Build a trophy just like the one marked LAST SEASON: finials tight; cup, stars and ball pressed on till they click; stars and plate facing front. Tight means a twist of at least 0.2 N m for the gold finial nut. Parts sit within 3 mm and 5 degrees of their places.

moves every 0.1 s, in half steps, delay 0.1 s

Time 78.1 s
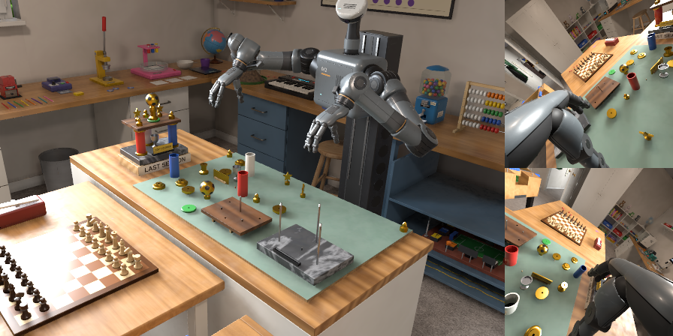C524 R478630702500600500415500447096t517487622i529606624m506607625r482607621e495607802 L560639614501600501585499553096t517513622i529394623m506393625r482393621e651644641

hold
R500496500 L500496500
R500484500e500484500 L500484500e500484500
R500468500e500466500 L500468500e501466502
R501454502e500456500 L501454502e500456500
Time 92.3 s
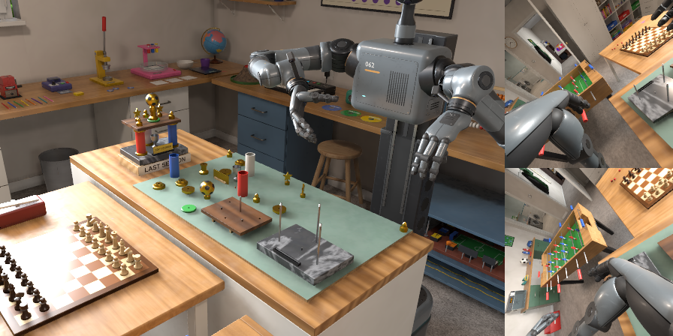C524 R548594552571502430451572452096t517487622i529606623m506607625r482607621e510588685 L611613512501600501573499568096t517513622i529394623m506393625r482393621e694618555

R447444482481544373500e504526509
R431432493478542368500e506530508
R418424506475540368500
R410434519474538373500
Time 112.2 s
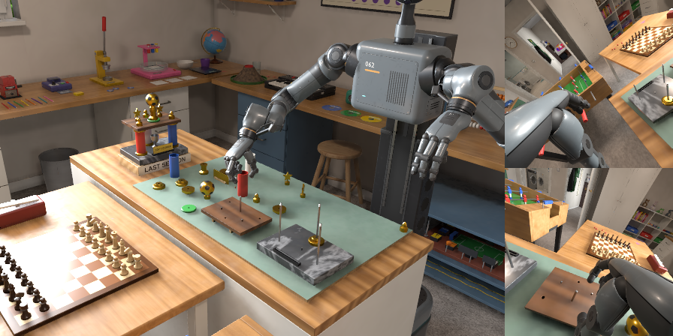C524 R493666600518596477417502444035t517511613i527582615m506544575r487541566e534629710 L610613512501600501573499568096t517513622i529394623m506393625r482393621e694618556

R446514553501536502500
R446514553502536499500e508502516
R446514553502536499500
R446512553501536502500
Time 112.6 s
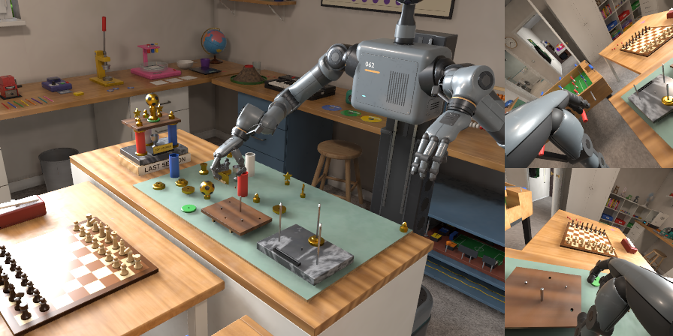C524 R481669611511596474405503469035t517511613i527582615m506544575r487541566e537631714 L610613512501600501573499568096t517513622i529394623m506393625r482393621e694618556

R448512551501536502500
R448514551500536500500
R448514551500536500500
R446514553501536502500
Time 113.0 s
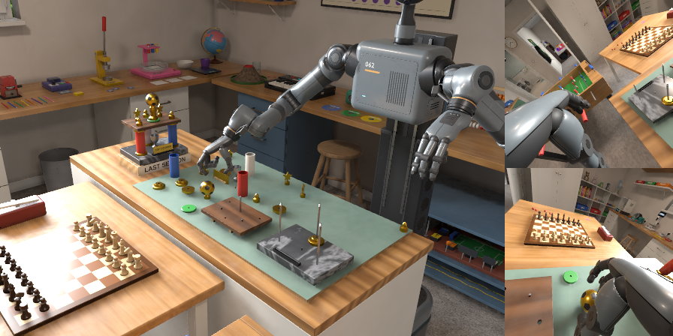C524 R469672623504596472400503496035t517511613i527582615m506544575r487541566e539632715 L611613512501600501573499568096t517513622i529394623m506393625r482393621e694618555

R446514553503536501500e498502494
R447514550503536501500e495500489
R447516550501538502500e496502486
R448520551500538500500
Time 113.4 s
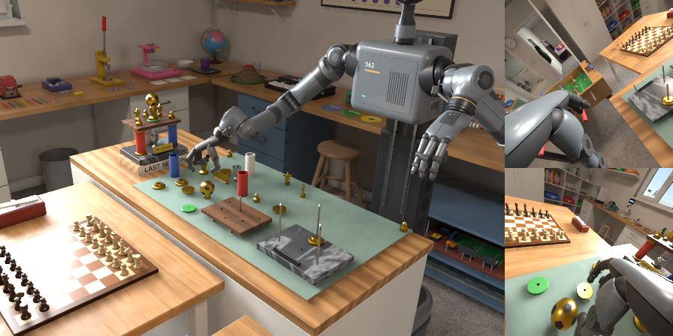C524 R457676634497596473403503524035t517511613i527582615m506544575r487541566e539633714 L610612512501600501573499568096t517513622i529394623m506393625r482393621e694618555

R446526553500536500500
R447532550501536502500
R448534549501534502500
R453534545500532500500
